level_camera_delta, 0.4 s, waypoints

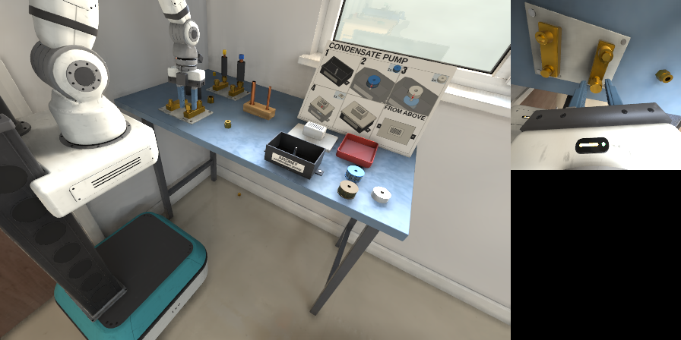R -205 372 771, -2 99 -12, 98 0 -19, 34. Camera 1222, 6 64 76, 100 -9 0

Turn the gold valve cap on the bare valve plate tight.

R500500499508444501500
